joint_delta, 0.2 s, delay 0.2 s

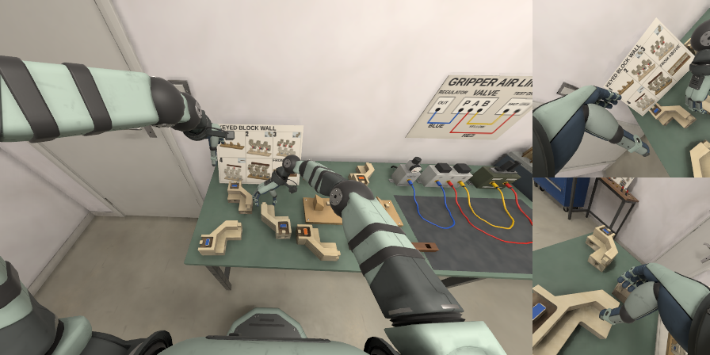R joints 89 -3 21 35 -36 -60 -51, 543 14 108, -26 -1 -97, -4 100 0, 55, tips 13 6 105, 18 73 105, 3 73 105, -10 74 102. L joints 157 15 29 106 34 -16 -7, 540 156 385, 0 0 -100, -100 0 0, 81, tips 13 10 103, 18 -89 104, 3 -89 105, -11 -90 102. Torso joints 797. Base. Camera 134 2 728, 66 1 -75, 2 -100 0

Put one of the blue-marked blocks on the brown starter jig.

R457489514450523485478499t500500500i500500500m500500500r500500500 B500500500
